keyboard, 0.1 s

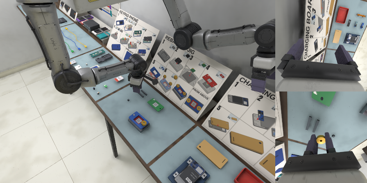R 0 679 664, 0 100 0, -28 0 -96, 24. L 455 418 443, 23 93 -29, -79 0 -62, 94. Base. Camera 747, 0 73 69, 100 0 0

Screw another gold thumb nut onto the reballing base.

R> a2 r1 s12 q4 x4
